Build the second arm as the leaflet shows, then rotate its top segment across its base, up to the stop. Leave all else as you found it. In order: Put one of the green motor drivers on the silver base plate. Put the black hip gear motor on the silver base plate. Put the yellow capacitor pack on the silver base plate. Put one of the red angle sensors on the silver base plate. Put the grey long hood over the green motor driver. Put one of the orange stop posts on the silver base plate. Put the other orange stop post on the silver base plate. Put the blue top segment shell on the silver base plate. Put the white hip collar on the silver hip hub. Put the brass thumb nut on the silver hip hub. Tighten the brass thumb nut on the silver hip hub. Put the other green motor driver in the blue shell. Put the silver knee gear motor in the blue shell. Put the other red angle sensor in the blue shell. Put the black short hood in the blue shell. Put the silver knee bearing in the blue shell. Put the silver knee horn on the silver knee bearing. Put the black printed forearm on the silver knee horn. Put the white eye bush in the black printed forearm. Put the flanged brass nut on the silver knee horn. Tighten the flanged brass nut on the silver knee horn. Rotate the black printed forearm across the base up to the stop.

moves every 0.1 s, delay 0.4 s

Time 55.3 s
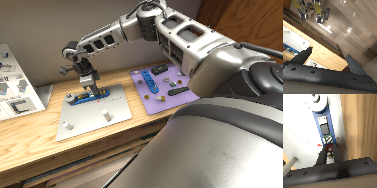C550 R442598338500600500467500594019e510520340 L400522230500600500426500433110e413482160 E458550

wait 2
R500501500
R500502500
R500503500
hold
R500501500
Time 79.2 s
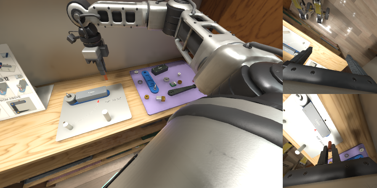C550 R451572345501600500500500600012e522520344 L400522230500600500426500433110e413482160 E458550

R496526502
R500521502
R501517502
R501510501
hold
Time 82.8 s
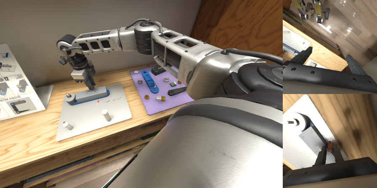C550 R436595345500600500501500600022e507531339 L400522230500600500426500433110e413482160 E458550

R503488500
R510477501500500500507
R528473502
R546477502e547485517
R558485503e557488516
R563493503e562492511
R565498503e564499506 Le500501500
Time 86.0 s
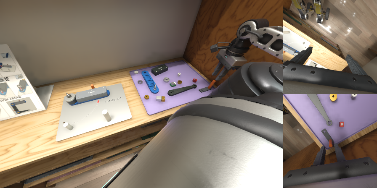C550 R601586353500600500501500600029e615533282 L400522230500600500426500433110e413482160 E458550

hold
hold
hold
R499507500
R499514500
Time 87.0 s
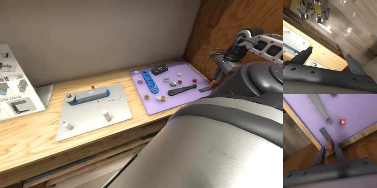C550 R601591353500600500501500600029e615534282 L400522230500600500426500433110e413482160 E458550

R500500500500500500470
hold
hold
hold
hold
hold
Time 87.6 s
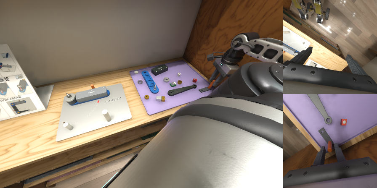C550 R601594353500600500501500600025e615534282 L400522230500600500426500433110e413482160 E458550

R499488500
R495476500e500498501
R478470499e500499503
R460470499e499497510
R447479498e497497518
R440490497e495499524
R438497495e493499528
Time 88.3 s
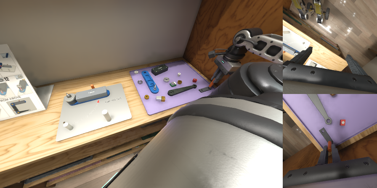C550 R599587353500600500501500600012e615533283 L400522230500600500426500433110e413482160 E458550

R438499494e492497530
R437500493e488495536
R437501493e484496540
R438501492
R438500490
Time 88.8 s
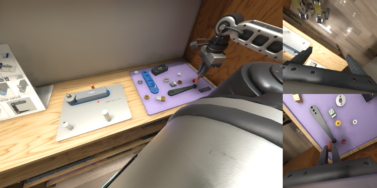C550 R569580351501600500501500600012e612532295 L400522230500600500426500433110e413482160 E458550

R438501488
R438500488
R439500487
R439500486
R439500485
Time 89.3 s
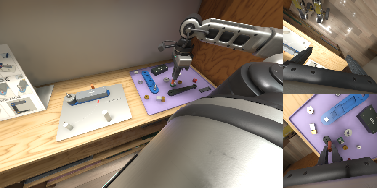C550 R536580346501600500501500600012e599528319 L400522230500600500426500433110e413482160 E458550

R440501484e443492531
R440501482
R440500481
R441500480
R441500479
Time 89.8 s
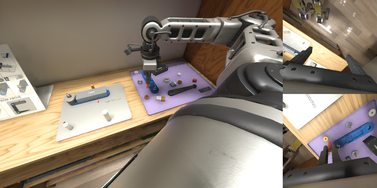C550 R503581339501600500501500600012e571525341 L400522230500600500426500433110e413482160 E458550

R441500478
R441500477
R442500476
R443501474e442498485
R443501473e442498479
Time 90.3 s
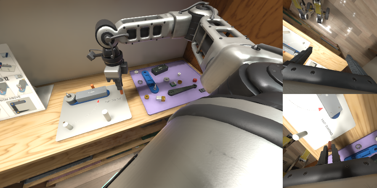C550 R474580329501600500501500600012e544523347 L400522230500600500426500433110e413482160 E458550

R444500473e444500474
R445502472e446503469
R446504471e451503465
R451513473
R460521477
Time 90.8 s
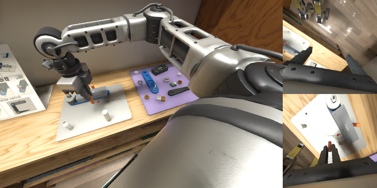C550 R440581314501600500501500600012e504524337 L400522230500600500426500433110e413482160 E458550

R476523487
R490519496
R498512501
hold
hold
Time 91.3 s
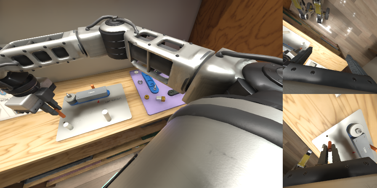C550 R415588299501600499501501600012e483528320 L400522230500600500426500433110e413482160 E458550

hold
hold
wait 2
R500501500
R500502500
R500503500
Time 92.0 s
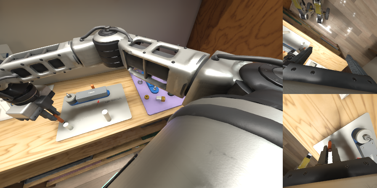C550 R414592299500600500501500600012e483530319 L400522230500600500426500433110e413482160 E458550

R500502501
R500501500
R500501500
R500501499
R500501499
R501501500
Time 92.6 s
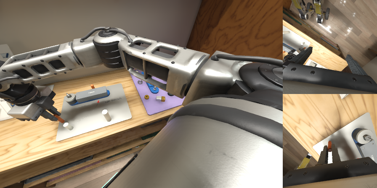C550 R414593299500600500501500600012e483530319 L400522230500600500426500433110e413482160 E458550

hold
R500502501500501500500
hold
R500502500
hold
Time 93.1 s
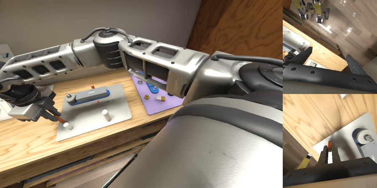C550 R414593299500600500501500600012e483531319 L400522230500600500426500433110e413482160 E458550

hold
hold
R500502500
R500504500
R500504500
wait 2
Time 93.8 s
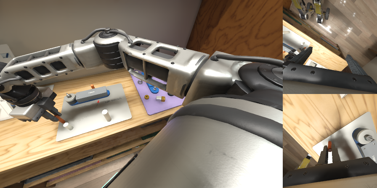C550 R414594299500600500502500600012e483531319 L400522230500600500426500433110e413482160 E458550

R500500500500500500510
hold
hold
hold
hold
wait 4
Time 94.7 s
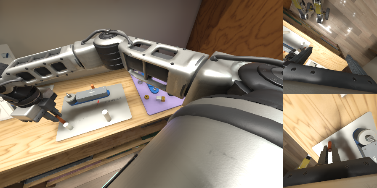C550 R414595299500600500502500600012e483531319 L400522230500600500426500433110e413482160 E458550

R501487501
R505476504500502500537
R521475516500507500500
R538482529500513500500
R548491538500517500500
R552499541500519500500
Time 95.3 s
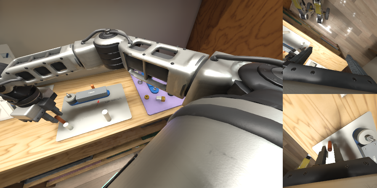C550 R414593299500600500502500600022e483531319 L400522230500600500426500433110e413482160 E458550

R553504541499519499500
R553505541499519499500
R553505540500519499500
R552505540500519499500
R552505541500518499500
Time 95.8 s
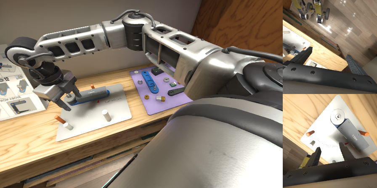C550 R436585317499600500529500596059e508525339 L400522230500600500426500433110e413482160 E458550

R552505541500518499500
R552504540500519500500
R552504540500519500500e550499497
R552504541500518499500
R551504540500518499500
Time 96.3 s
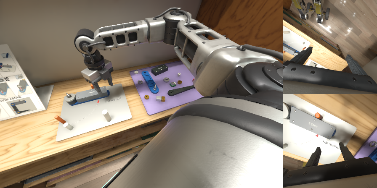C550 R464588339500600500560500580059e538527347 L400522230500600500426500433110e413482160 E458550

R551505540500519500500
R551506540500519500500
R547512537500517500500
R540518532500514499500
R526521520500509499500
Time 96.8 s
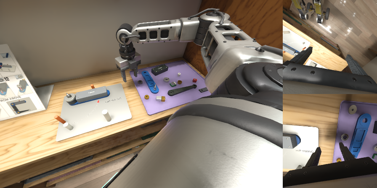C550 R492590360500600500584500555059e564527343 L400522230500600500426500433110e413482160 E458550

R511519509
R503512502501501500500
hold
hold
hold
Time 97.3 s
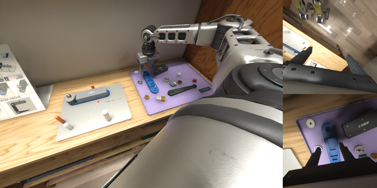C550 R512598376500600499595500532059e573530340 L400522230500600500426500433110e413482160 E458550

hold
R499507500
R499513500
R499515500
R500512500
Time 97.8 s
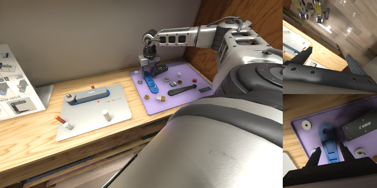C550 R512600376500600500595500532059e573530340 L400522230500600500426500433110e413482160 E458550

hold
R500502500
hold
R500500500500500500460
R500500500500500500460
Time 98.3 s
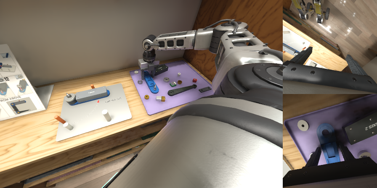C550 R512606376500600500595500532059e572532340 L400522230500600500426500433110e413482160 E458550

R500500500500500500460
R500500500500500500490
R500500500500500500490
R500500500500500500490
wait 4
R498488498e500492501
R494476496e499490501
R481467488
R467466479
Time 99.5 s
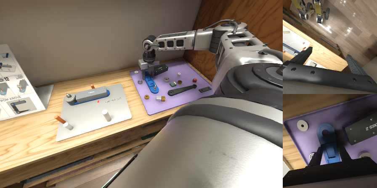C550 R512606376500600500595500532048e572532340 L400522230500600500426500433110e413482160 E458550

R456470473
R452478470
R449483468
R448486467
R448487467e454493507
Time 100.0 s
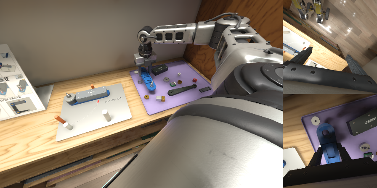C550 R504594371500600500595500532048e569528342 L400522230500600500426500433110e413482160 E458550

R449487468e452492504
R449487468e450491500
R448487467 Le500500500
R448487467
R448486467
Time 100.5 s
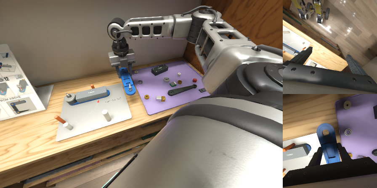C550 R474584352500600500595500532048e543524347 L400522230500600500426500433110e413482160 E458550

R449489467
R448490468
R448495467
R449501468
R455514472
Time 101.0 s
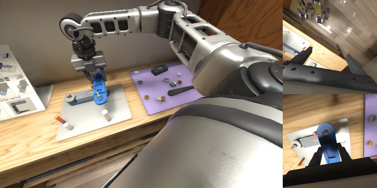C550 R446577334500600500595500532048e515520342 L400522230500600500426500433110e413482160 E458550

R464526478
R480528488
R493521496
R499512501
hold
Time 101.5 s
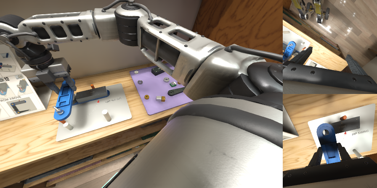C550 R420579318501600500595499532048e490523327 L400522230500600500426500433110e413482160 E458550

hold
hold
hold
hold
hold
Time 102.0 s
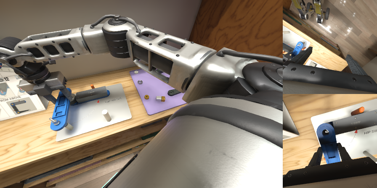C550 R417586316500600500595500532048e488526325 L400522230500600500426500433110e413482160 E458550

R500505500500499500500
R500510500
R500510500
R500507500
R500505500
R500503500500499500500
R500501500500500500500
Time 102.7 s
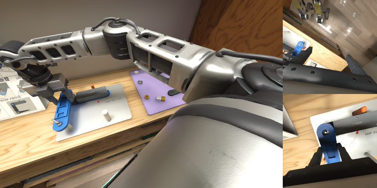C550 R417590316500600500594500533048e488528325 L400522230500600500426500433110e413482160 E458550

R500500499500501500500
R500500499
R500501499
R501501500
R501501500499499500500
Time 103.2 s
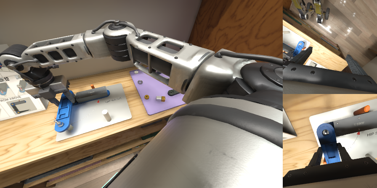C550 R417591316500600500594500533048e488528325 L400522230500600500426500433110e413482160 E458550

R500501501
hold
R500501500
hold
R500500500
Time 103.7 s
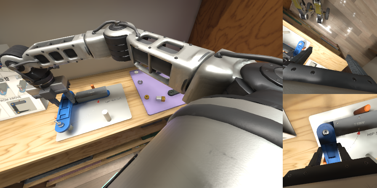C550 R417592316500600500594500533048e488529325 L400522230500600500426500433110e413482160 E458550

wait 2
R500504500
R500508500
R500510500
R500511500
R500515500500500500500
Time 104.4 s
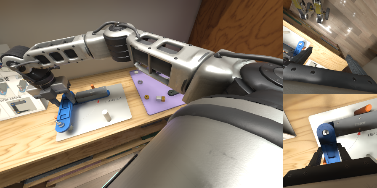C550 R417592316500600499594500533048e488529325 L400522230500600500426500433110e413482160 E458550

R500517500
R500517500
hold
hold
R500512500
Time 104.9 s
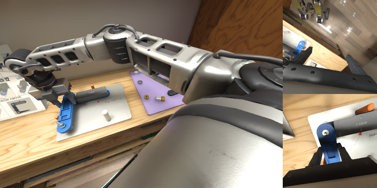C550 R416594316500600500594500533048e487531325 L400522230500600500426500433110e413482161 E458550

R500507500
R500502500
R500498500
hold
R500497500
hold
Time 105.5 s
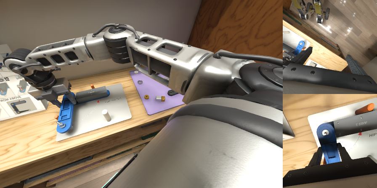C550 R417594316500600500594500533048e488530325 L400522230500600500426500433110e413482160 E458550

hold
R500499500500500500510
R500500500
hold
hold
hold
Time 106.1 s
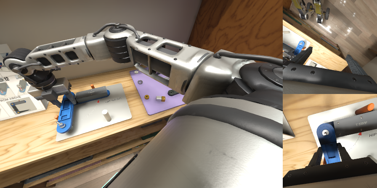C550 R417594316500600500594500533058e488530325 L400522230500600500426500433110e413482160 E458550

hold
R500488500
R503475502500497500486
R514470514500484500500
R526474526500469500500
R535484535500459500500
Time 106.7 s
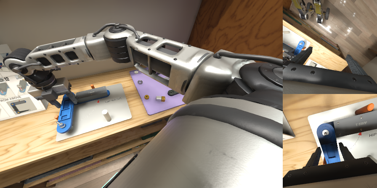C550 R417594316500600500594500533058e488529325 L400522230500600500426500433110e413482160 E458550

R539495538500454499500
R541504540500451499500
R541507541500450500500
R541508540500451500500
R541508540500451499500
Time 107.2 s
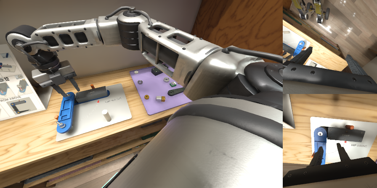C550 R429581328500600500568500573044e503523336 L400522230500600500426500433110e413482160 E458550

R541509540500450499500
R541509540500450499500
R541508540500451500500
R541508540500451500500
R541508541500450500500
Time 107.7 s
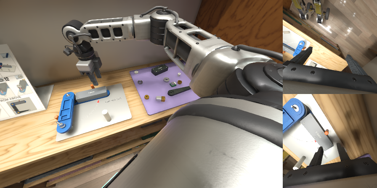C550 R448584347500600500493500600044e521526344 L400522230500600500426500433110e413482160 E458550

R541508541500450499500
R541509540500451499500
R540510539500452500500
R536516536500456500500
R531521530501462500500
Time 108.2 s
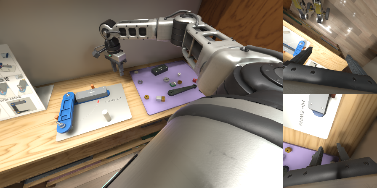C550 R473589371500600500412500547044e542529347 L400522230500600500426500433110e413482160 E458550

R519522518501476500500
R508519508501490500500
R501512502500497499500
hold
R499500499500500500500
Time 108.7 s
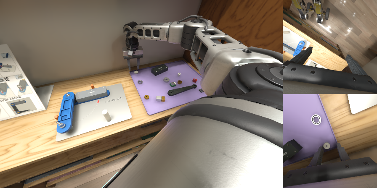C550 R492598390500600500404500472044e549533346 L400522230500600500426500433110e413482160 E458550

R500500499
R500500500
hold
hold
R500505500
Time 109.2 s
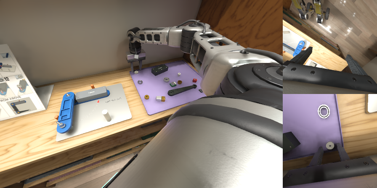C550 R493602391500600500406500467044e548534346 L400522230500600500426500433110e413482160 E458550

R500509501
R500510501
R500508500
hold
hold
R499500500500500500460
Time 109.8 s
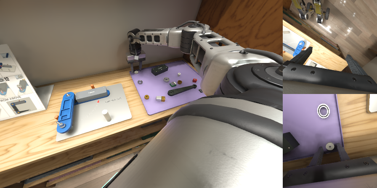C550 R493604391500600500406500467044e548535346 L400522230500600500426500433110e413482160 E458550

R500500500500500500460
R500500500500500500460
R500500500500500500490
R500500500500500500490
R500500500500500500490
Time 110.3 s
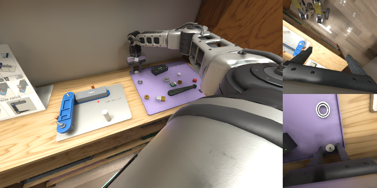C550 R493606391500600500406500467028e547536346 L400522230500600500426500433110e413482160 E458550

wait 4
R497489498
R492478494e502488500
R479473484e496486501
R466475473e488488501
R457480466
R454484464
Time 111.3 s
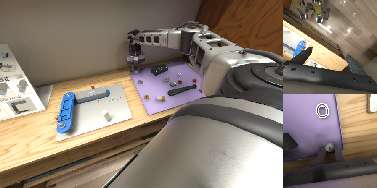C550 R491601390500600500406500467026e548533347 L400522230500600500426500433110e413482160 E458550

R453487463
R452487463
R452487463
R452487463
R453487463
